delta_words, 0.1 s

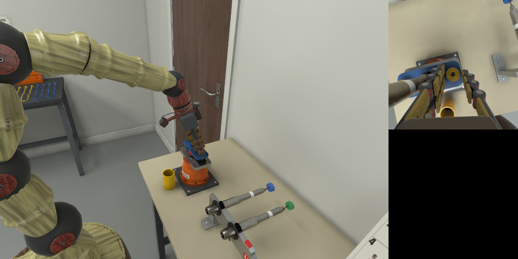R 29 492 691, 33 94 9, 26 1 -97, 33. Camera 1506, 1 51 86, 100 -2 0

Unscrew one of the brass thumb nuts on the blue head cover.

R up 1 ccw 1 close 17
